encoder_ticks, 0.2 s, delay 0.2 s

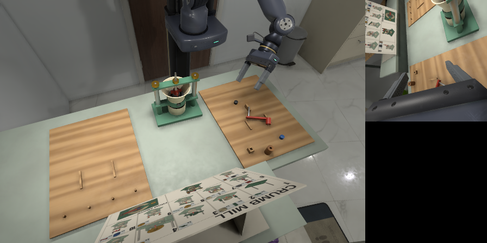R joints -16 45 83 -58 57 147, 601 -9 1035, 35 -64 -69, -91 -6 -40, 95. Torso joints 584. Base. Camera 1036 -458 1582, -53 22 -82, 37 93 0
1867,2556,2995,1391,2693,3717,95,584,0,0,2048

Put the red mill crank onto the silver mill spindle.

1837,2589,3023,1282,2623,3688,99,584,0,0,2048
